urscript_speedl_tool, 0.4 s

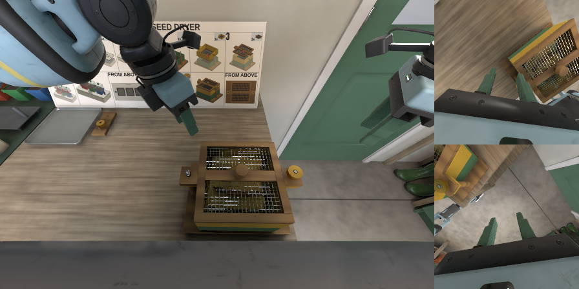R 310 236 206, 0 100 0, 52 0 86, 42. L -69 251 242, 19 98 3, 62 -9 -78, 44. Base. Head 0 54. Camera 448, 0 81 59, 100 0 0

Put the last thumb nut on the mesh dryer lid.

speedl(in_tool([0.000, 0.000, 0.000, 0.00, 0.00, 0.00]), a=5) # right
rq_move(157) # right
speedl(in_tool([-0.099, -0.214, -0.036, 0.07, -0.09, -0.51]), a=5) # left
rq_move(153) # left
set_base([0.000, 0.000, 0.000])
set_head([0.00, 0.00])
